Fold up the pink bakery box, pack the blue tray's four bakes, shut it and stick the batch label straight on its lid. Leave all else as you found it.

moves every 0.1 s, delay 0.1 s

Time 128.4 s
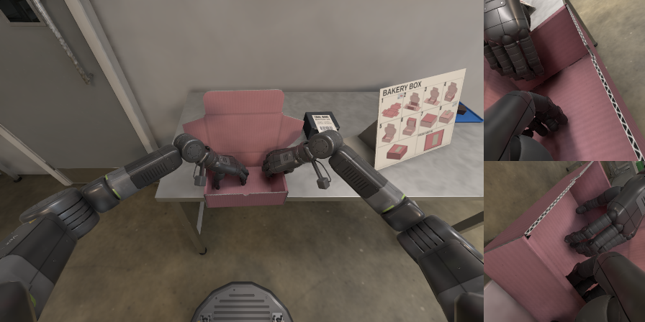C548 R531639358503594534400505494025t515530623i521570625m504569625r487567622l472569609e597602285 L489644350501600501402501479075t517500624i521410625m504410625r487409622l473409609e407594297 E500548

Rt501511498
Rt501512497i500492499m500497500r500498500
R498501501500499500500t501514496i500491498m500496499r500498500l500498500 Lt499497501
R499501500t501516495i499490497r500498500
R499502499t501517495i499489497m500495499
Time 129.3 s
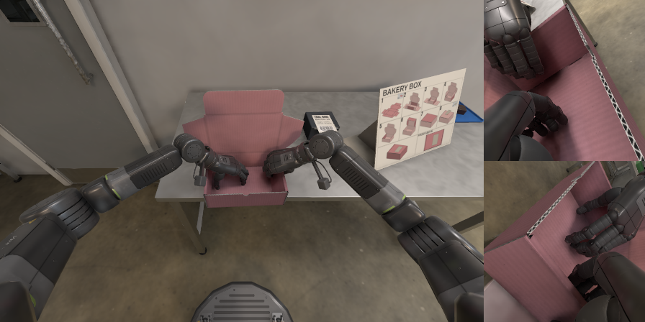C548 R531639358502594535400505493021t515531623i520568625m504566625r487564622l472565609e598602285 L489644350501600501402501479074t517500624i521410625m504411625r487409622l473409609e407594297 E500548

R500504497499500501500t503523492i500486496m501493498r500498499 Lt498496500
R501504498499500503500
R502503498499500507500t504525491i500485496m501493498l500499500
R503503498499500509500t504526490i500484495m500492497r501496499
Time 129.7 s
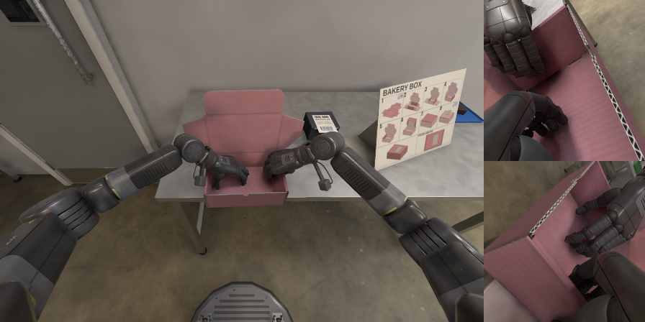C548 R531639358499594535400502494020t514532623i521567625m504566625r487563622l472565609e599603283 L489644350501600501402501479075t517500624i521410625m504410625r487409622l473409609e407594297 E500548

R503503499498500510500
R503503499498499510500
R504503500498499510500t505526489i499482494m501490496r500494498 Lt499497501
R504503500499500511500
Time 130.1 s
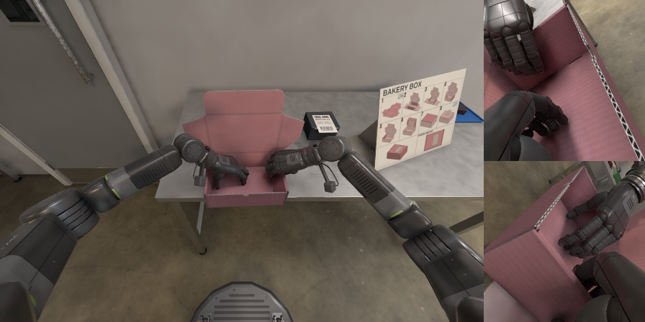C548 R532639358487593534401488493016t513535622i521566625m503566625r488564622l472564609e600604280 L489644350501600501402501479075t516500624i521410625m504410624r487409622l473409609e407594297 E500548

R503502500499500511500t506526490i499482494m501489496r500493498l500499500
R502501500499500508500t506525490i500483494m500489496r501493498l501498500
R500501500499500504500t507525489i500484494m500489496r501493497l501497499
Rt507524489m500493498r501493498l501495499
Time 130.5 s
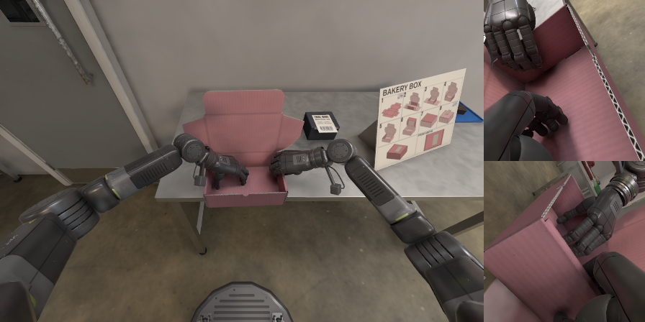C548 R533639358476591533403477493004t514540621i521559623m504560623r487561621l472565609e600606278 L489644350501600501402501479075t516500624i521410625m504411625r487409622l473409609e407594297 E500548

Rt507526488i499486495m501492497l500495499 Lt499496500
Rt507527487l500496499
R498501499501501500500t507526488
R498503499506501496500t506519493i500491497m500495498
R497504499512502493500t506513496i501494498m500496499r500494498
